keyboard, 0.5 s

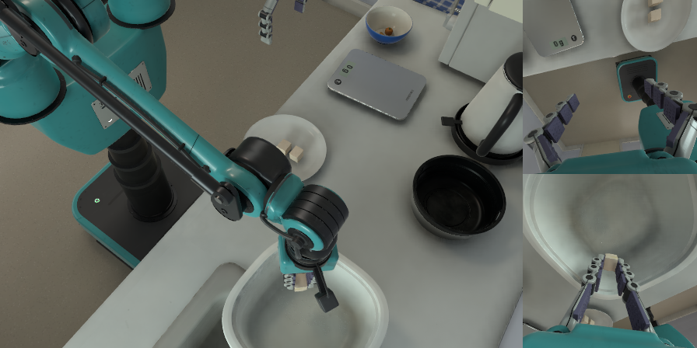R 65 762 241, 0 100 0, -100 0 -8, 22. L 46 674 793, 0 100 0, -59 0 -81, 116. Camera 878, 0 86 52, 100 1 0

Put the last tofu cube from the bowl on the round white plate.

R> a4 r34 w29 q4 x1
